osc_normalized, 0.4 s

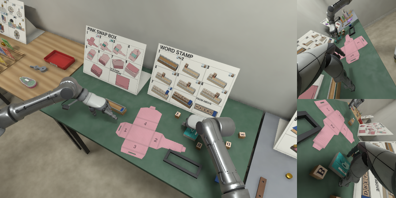R 734 -255 31, 30 -3 -95, 20 98 3, 61, tips 10 -2 134, 17 102 136, 6 47 80, -11 44 71. L 630 182 76, 2 -12 -99, -14 98 -12, 73, tips 9 10 133, 16 -112 134, 6 -47 80, -10 -43 72. Base. Camera 220 -265 918, 55 26 -79, 36 -93 -6

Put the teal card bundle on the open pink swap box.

[0.002, 0.000, -0.080, -0.005, 0.003, 0.002, -0.11, -0.003, 0.005, -0.002, -0.003, -0.009, 0.001, 0.000, -0.006, 0.000, 0.000, -0.006, 0.000, -0.003, -0.001, 0.002, 0.000, 0.000, 0.000, -0.42, 0.000, 0.000, 0.000, 0.000, 0.000, 0.000, 0.000, 0.000, 0.000, 0.000, 0.000, 0.000, 0.000, 0.000, 0.000]
